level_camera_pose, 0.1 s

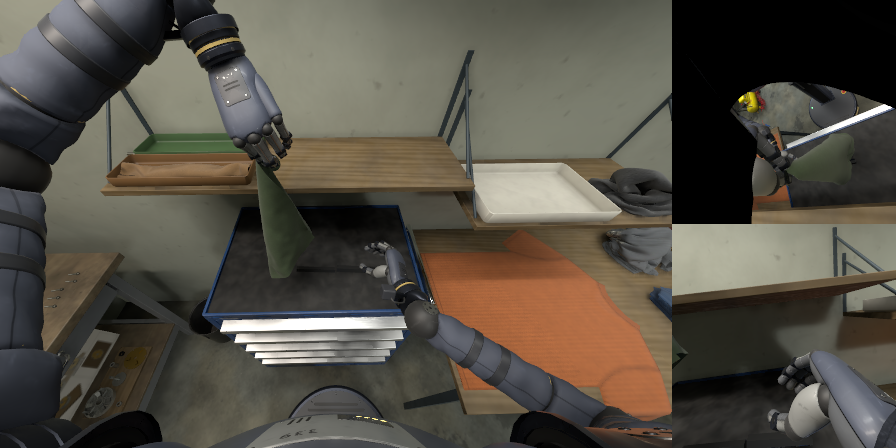R 88 542 349, -61 59 52, 37 -37 85, 37, tips 15 21 124, 21 73 125, 4 73 125, -13 73 122, -28 75 109. L -121 214 341, 13 92 36, -35 -30 89, 0, tips 11 -42 125, 20 -49 125, 5 -53 126, -13 -47 122, -27 -49 109. Base. Head 0 49. Camera 1646, 0 75 66, 100 0 0
R522635337439559552537463585037t500500500i500500500m500500500r500500500l500500500 L470554335513592536465470589000t500500500i500500500m500500500r500500500l500500500 B500500500 E500500

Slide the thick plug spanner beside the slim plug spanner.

R524638339444568547532465588037i500499501m501499500 L466554335513592536463470588000t507474489i500514494m500508497
